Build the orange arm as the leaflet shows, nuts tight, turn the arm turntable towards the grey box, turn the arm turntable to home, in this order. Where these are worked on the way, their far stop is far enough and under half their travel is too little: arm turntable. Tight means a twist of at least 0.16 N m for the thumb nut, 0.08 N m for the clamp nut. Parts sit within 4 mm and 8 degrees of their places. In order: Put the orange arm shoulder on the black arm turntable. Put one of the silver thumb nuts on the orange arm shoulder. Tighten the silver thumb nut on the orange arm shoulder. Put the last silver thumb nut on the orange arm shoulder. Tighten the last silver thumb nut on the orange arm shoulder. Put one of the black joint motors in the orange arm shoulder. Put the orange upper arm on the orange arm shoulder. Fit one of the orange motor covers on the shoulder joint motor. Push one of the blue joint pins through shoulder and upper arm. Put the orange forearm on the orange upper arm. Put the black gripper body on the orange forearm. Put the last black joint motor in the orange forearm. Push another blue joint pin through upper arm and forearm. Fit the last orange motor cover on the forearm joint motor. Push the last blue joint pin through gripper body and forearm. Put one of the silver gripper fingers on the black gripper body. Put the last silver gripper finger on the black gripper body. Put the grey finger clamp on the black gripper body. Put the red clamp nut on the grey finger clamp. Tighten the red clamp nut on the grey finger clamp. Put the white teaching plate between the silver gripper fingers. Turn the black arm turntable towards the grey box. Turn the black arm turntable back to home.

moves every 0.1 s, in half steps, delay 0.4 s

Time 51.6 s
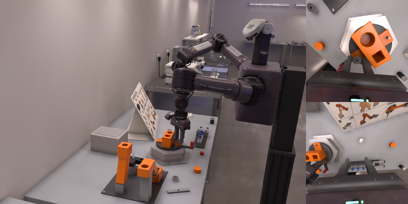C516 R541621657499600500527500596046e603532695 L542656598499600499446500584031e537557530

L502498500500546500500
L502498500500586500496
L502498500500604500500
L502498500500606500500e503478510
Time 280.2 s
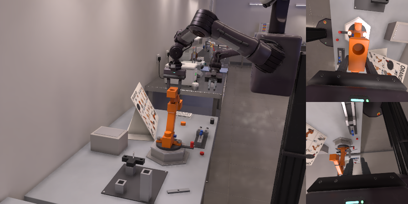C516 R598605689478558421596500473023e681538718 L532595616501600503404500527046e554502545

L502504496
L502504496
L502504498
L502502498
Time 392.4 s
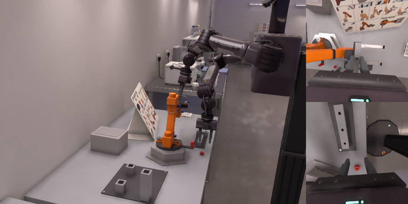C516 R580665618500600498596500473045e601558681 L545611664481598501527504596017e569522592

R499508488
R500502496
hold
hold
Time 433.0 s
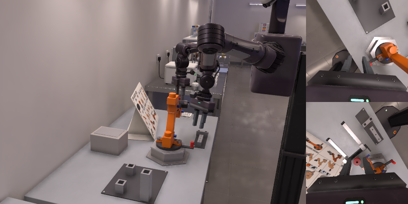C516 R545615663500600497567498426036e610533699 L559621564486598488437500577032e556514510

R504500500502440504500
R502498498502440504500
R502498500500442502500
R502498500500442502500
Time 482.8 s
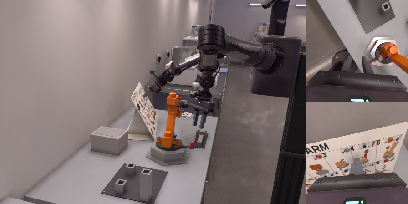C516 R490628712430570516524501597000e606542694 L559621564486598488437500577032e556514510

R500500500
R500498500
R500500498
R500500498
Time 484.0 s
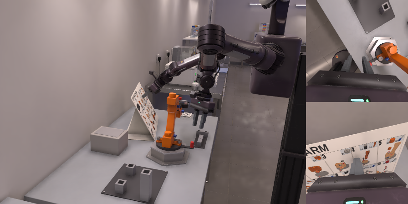C516 R489629712430570516524501597000e604544692 L559621564486598488436500577032e556514510

hold
R504498500
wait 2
R502498498
hold
R502500498
R500500500
hold
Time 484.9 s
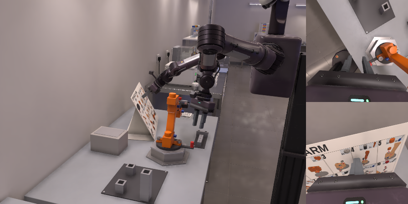C516 R489629712430570516524501597000e604544692 L559621564486598488437500577032e556514510

R504498498
hold
R504498500
hold
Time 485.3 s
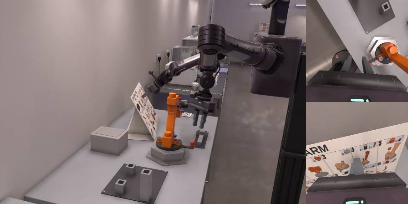C516 R488629712430570516524501597000e604544692 L559621564486598488437500577032e556514510

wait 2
R514494499 Le496494506
R524488496
R531482486500500498500
R532484470500496496500
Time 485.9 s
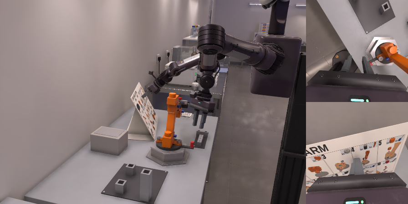C516 R488629712430570516524501597000e604544692 L559621564486598488437500577032e556514510

R519488453500492496500
R509498438498490494500
R501504432499490492500
R497506432501490492500
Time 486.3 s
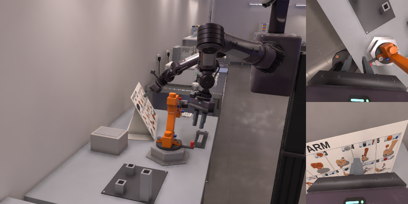C516 R492627710431570516524501597000e607540696 L559621564486598488437500577032e556514511

R497506432501490492500
R499506434498490494500
R499506434498490494500
R501508434499490492500
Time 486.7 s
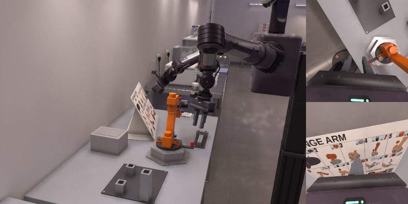C516 R495626698433573511517500599000e607537696 L559621564486598488436500577032e556514510

R501508434501490492500
R499508434500488494500
R499506434498488494500e475502462
R499506436499490492500
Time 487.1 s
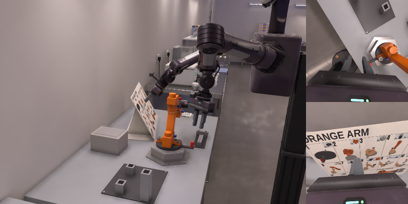C516 R494628683437577506509500600000e603537691 L559621564486598488437500577032e556514510

R497504436501490492500
R497506436498490494500
R495506437498494496500
R495506437500498498500
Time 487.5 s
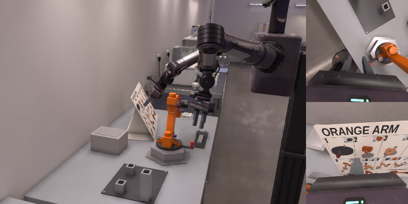C516 R493631668441581500500500600000e598537685 L559621564486598488436500577032e556514511

R494502443
R494500451
R495500462
R498500474
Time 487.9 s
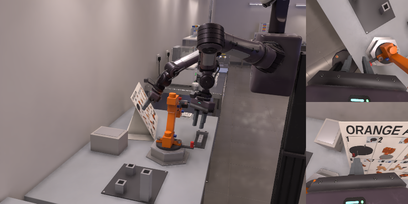C516 R491632654445583496494500600000e594538676 L559621564486598488437500577032e556513511

R501498488
hold
hold
hold
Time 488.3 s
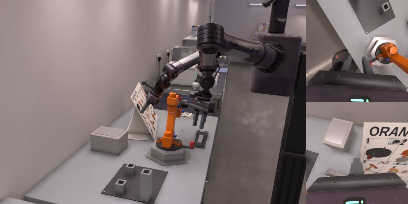C516 R489633642445584496494500600000e591540668 L559621564486598488436500577032e556513511

hold
R506498502
R506498504
hold
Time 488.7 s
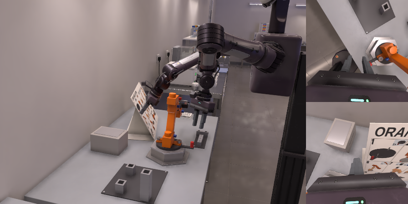C516 R489633640445584496494500600000e591541667 L559621564486598488437500577032e556513511

hold
hold
hold
R500500502
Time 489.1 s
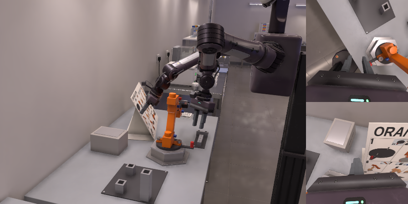C516 R489633641445583497494500600000e591540667 L559621564486598488437500577032e556513511

R498502502
R496502500
R494502500
R494504500
R496504502
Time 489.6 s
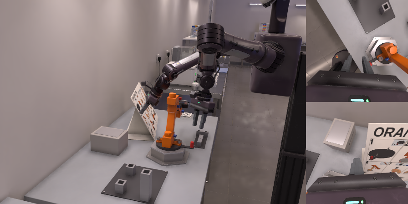C516 R488633641445584497494500600000e591541667 L559621564486598488437500577032e556513511

R496502502
R494502502
R494502504
R496502502
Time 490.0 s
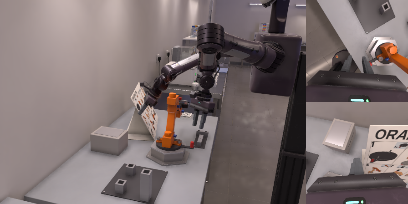C516 R486635641445584497494500600000e590543664 L559621564486598488436500577032e556513511

R496504502
R496504504
R496502504
R500500506
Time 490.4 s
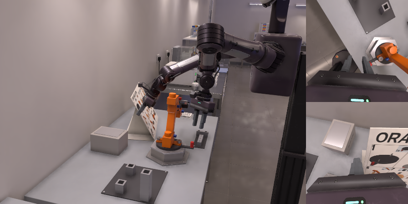C516 R484636641445584496494500600000e589545660 L559621564486598488437500577032e556513511

R503498510
R507498513
R509498513500500502500
R509496515500502502500
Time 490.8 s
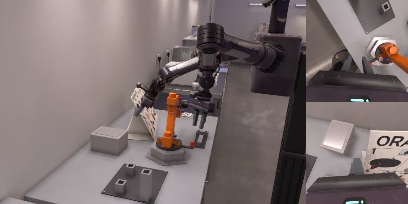C516 R482637641445584496494500600000e589548655 L559621564486598488437500577032e556513511

R507496515
R507496513
R507498513
R507496515500502502500
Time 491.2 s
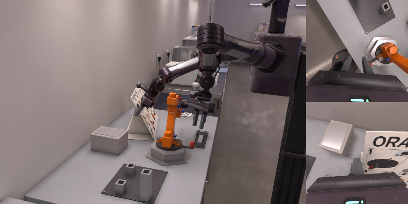C516 R482637644445583496494500600000e589549655 L559621564486598488437500577032e556513511

R507496513
R507496515
R507498513
R507498513500502500500
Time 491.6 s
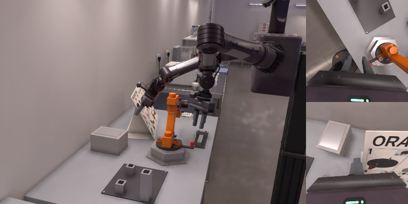C516 R482637646444583497495500600000e590548657 L559621564486598488437500577032e556513511

R507498513
R507496515500502502500
R509496515
R509498513
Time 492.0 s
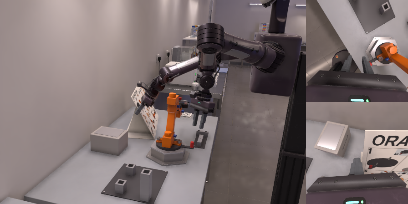C516 R482637649444583497495500600000e590548659 L559621564486598488437500577032e556513511

R507498513
R507498513500502500500
R507498513
R507498513
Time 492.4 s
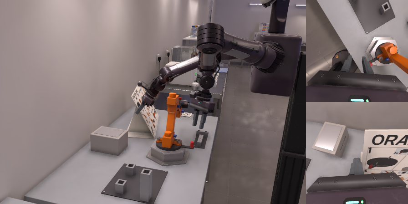C516 R482637652443582498497500600000e590548662 L559621564486598488436500577032e556513511

R507498513500500502500
R507498513500502502500
R507498513
R507496513
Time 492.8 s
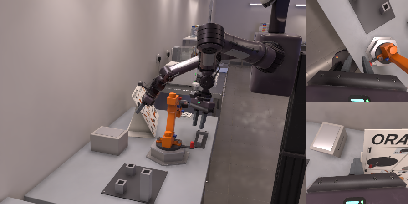C516 R482637654443582499497500600000e591548663 L559621564486598488437500577032e556513511

R507496513
R505496512500502502500
R505498512
R507498513
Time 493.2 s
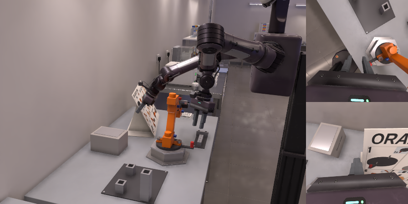C516 R483637657443582499498500600000e591547665 L559621564486598488437500577032e556513511

R507498513
R507498513
R507498513500502502500
R507498515
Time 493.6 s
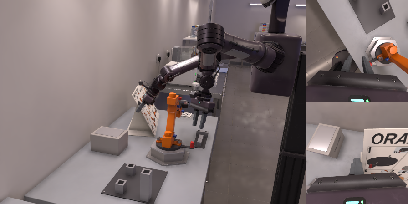C516 R482637659442581500499500600000e591547666 L559621564486598488437500577032e556513511

R507496513
R507496511
R505498510500502500500
R507498513
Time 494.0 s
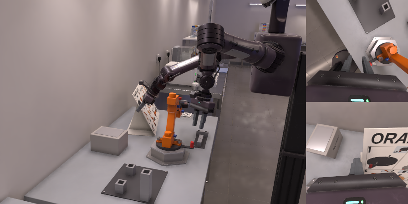C516 R483637662441581500500500600000e592547668 L559621564486598488437500577032e556513511

R507498513
R507498515500502502500
R507498511
R505498508
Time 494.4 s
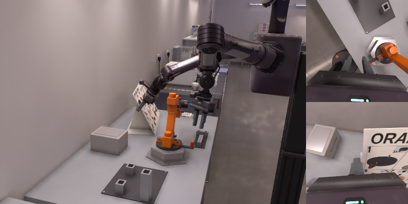C516 R483637664441581501501500600000e592547669 L559621564486598488437500577032e556513511

R505496508
hold
hold
hold
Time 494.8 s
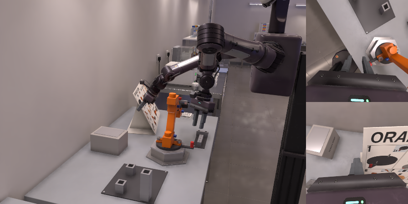C516 R483637667441581501502500600000e593547670 L559621564486598488436500577032e556513511

hold
hold
R506498498
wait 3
R506496502
R508496507
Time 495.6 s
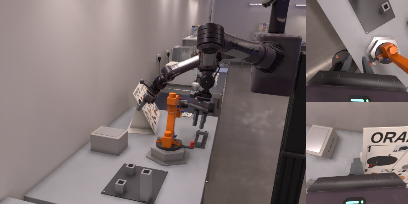C516 R483637667441581501502500600000e593547671 L559621564486598488437500577032e556513511

R507498511500502502500
R505498510
R507498511
R507498513
R507498515500502502500
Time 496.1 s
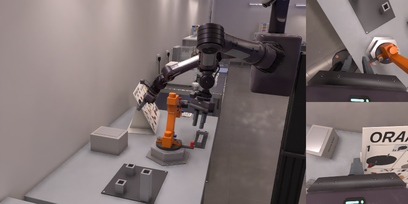C516 R484637668441581501502500600000e593547671 L559621564486598488437500577032e556513511

R507498515
R507498513
R505498512500502500500
R505498512
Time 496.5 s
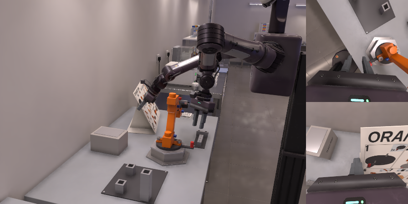C516 R484637670440580502503500600000e594547672 L559621564486598488436500577032e556513510

R505498510500502502500
R507498513
R507498513
R505498512
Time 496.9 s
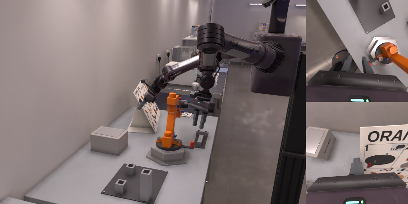C516 R484637673440580502504500600000e594547674 L559621564486598488436500577032e556513511

R505498512500502502500
R507498513
R507496515
R507496513500502502500
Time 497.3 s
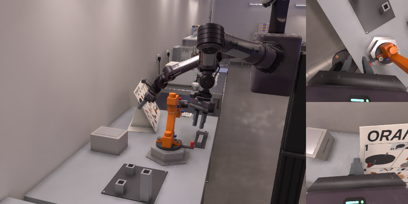C516 R484637675439579503505500600000e595547675 L559621564486598488437500577032e556513511

R505496512
R505498510
R505498512500502500500
R507498513
